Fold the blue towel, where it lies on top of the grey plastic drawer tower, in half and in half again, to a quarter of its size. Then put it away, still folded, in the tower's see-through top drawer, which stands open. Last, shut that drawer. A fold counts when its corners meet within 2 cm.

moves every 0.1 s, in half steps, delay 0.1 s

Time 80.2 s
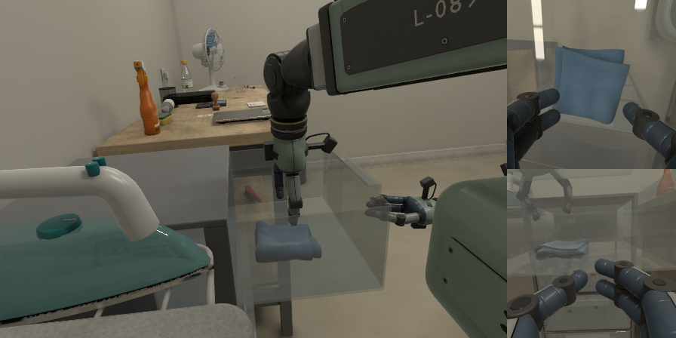C521 R563589410401490493493500600007t500488645i512511647m488511647e627579395 L511563382499598518507518402062t500540645i512461646m488461647e522498349

L510382524500502488500
L507394517500502487500
L504418509501502489500
L503444506
L503468504500500496500
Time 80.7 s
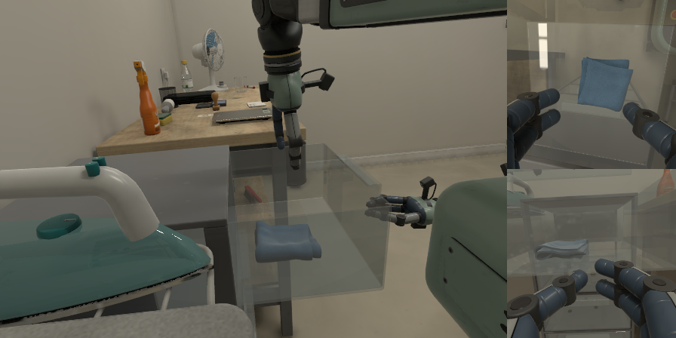C521 R563589410401490493493500600007t500488645i512511647m488511647e627579395 L513539387507598518508518402062t500540645i512461646m488461647e520480354

hold
hold
hold
hold
R498496499499500497500 L492496498
R496494498500500491500 L481492497499500502500
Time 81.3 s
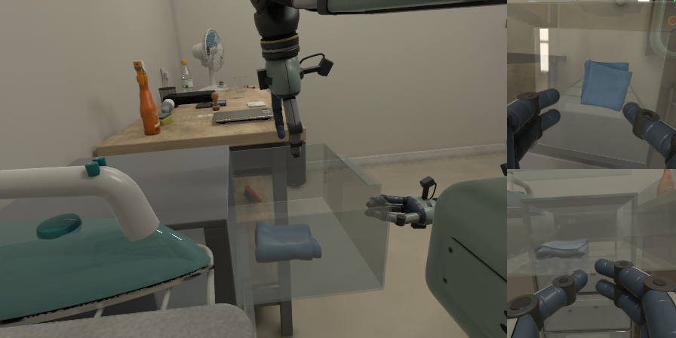C521 R563589410401490493493500600007t500488645i512511647m488511647e627579395 L513535388509598518508517402062t500540645i512461646m488461647e519477354

R494488494501500482500 L462482495496500503500
R490482490502500476500 L443474492494500503500
R487476486502500467500 L426466489494500503500
R485472482501500460500 L413462484493500505500
R483468481503500456500 L407458483491500504500
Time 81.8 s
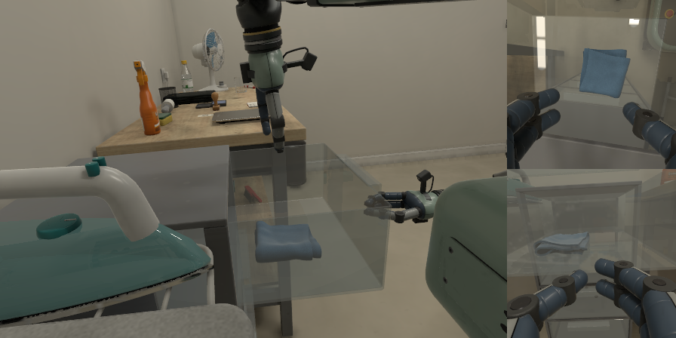C521 R562587408400503493493500600007t500488645i512511647m488511647e626570393 L504531386508598516508515401062t500540645i512461646m488461647e512474355

R483468481503500456500 L404458484491500504500
R482470483503500456500 L405456487491500504500
R482470483502500455500 L406456485491500504500
R482470483502500455500 L404456484490500506500
R481468480503500456500 L404456484492500507500
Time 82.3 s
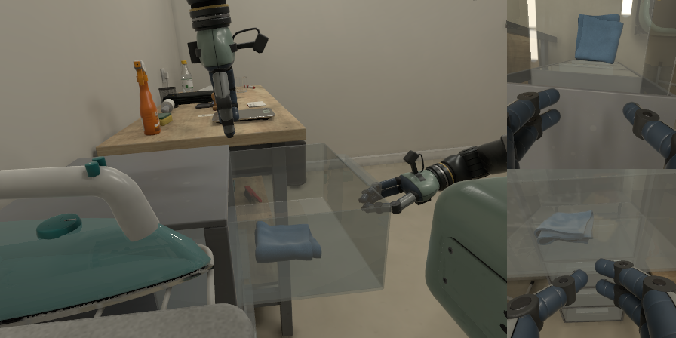C521 R558581405407535493493500600007t500488645i512511647m488511647e620547388 L484523383505599509507509401062t500540645i512461646m488461647e496466357

R481468480503500456500 L406458485492500507500
R480470482502500458500 L406458485493500505500
R478474486502500462500 L414460487491500504500
R474478488503500470500 L424464488493500505500
R469484490501500478500 L443474492494500503500
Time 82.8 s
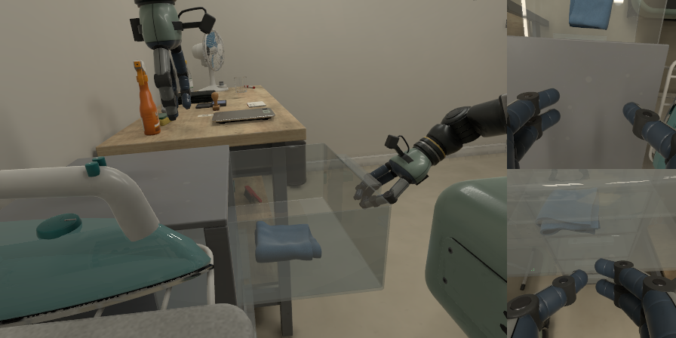C521 R554576401422563494493500600007t500488645i512511647m488511647e609528382 L463514379502600503507503400062t500540645i512461646m488461647e479458359

R461488492500500487500 L463482493
R451494494 L480488496
R439496494
R423496494500500500500
R410498494
